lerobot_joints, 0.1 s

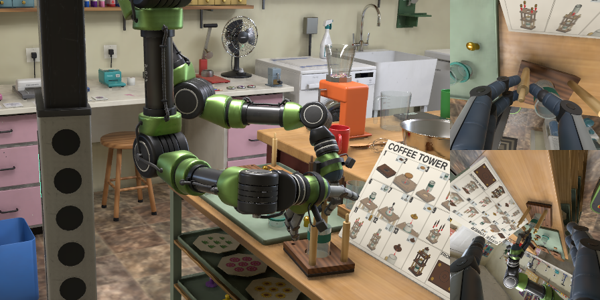R joints 71 -6 104 82 -88 133, 379 -442 226, 57 54 -62, -81 22 -55, 126, tips 0 -75 146, 12 74 147, -12 74 147. L joints -37 25 68 25 -66 132, 523 -161 121, 1 7 -100, 17 -98 -7, 8, tips 0 14 145, 12 -15 147, -12 -7 146. Torso joints 710. Base. Camera -198 -1606 725, 28 92 -27, 96 -29 2
{"right_j1.pos": 70.8, "right_j2.pos": -5.9, "right_j3.pos": 104.2, "right_j4.pos": 82.4, "right_j5.pos": -87.6, "right_j6.pos": 132.8, "right_grip.pos": 100, "right_thumb_x.pos": 0.0, "right_thumb_y.pos": -74.9, "right_thumb_z.pos": 145.6, "right_index_x.pos": 11.5, "right_index_y.pos": 73.6, "right_index_z.pos": 146.7, "right_middle_x.pos": -11.5, "right_middle_y.pos": 73.6, "right_middle_z.pos": 146.7, "left_j1.pos": -37.4, "left_j2.pos": 25.4, "left_j3.pos": 67.7, "left_j4.pos": 25.1, "left_j5.pos": -66.5, "left_j6.pos": 132.0, "left_grip.pos": 6, "left_thumb_x.pos": 0.0, "left_thumb_y.pos": 13.9, "left_thumb_z.pos": 144.5, "left_index_x.pos": 11.5, "left_index_y.pos": -15.1, "left_index_z.pos": 147.3, "left_middle_x.pos": -11.5, "left_middle_y.pos": -7.2, "left_middle_z.pos": 145.6, "t1.pos": 709.6, "forward.pos": 0.0, "left.pos": 0.0, "turn_left.pos": 0.0}

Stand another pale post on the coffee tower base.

{"right_j1.pos": 70.8, "right_j2.pos": -5.9, "right_j3.pos": 104.3, "right_j4.pos": 82.4, "right_j5.pos": -87.7, "right_j6.pos": 132.8, "right_grip.pos": 100, "right_thumb_x.pos": 0.0, "right_thumb_y.pos": -74.8, "right_thumb_z.pos": 145.6, "right_index_x.pos": 11.5, "right_index_y.pos": 73.6, "right_index_z.pos": 146.8, "right_middle_x.pos": -11.5, "right_middle_y.pos": 73.6, "right_middle_z.pos": 146.8, "left_j1.pos": -37.4, "left_j2.pos": 25.4, "left_j3.pos": 67.6, "left_j4.pos": 25.2, "left_j5.pos": -66.5, "left_j6.pos": 132.0, "left_grip.pos": 14, "left_thumb_x.pos": 0.0, "left_thumb_y.pos": 19.9, "left_thumb_z.pos": 144.5, "left_index_x.pos": 11.5, "left_index_y.pos": -20.0, "left_index_z.pos": 146.8, "left_middle_x.pos": -11.5, "left_middle_y.pos": -15.8, "left_middle_z.pos": 145.6, "t1.pos": 709.6, "forward.pos": 0.0, "left.pos": 0.0, "turn_left.pos": 0.0}
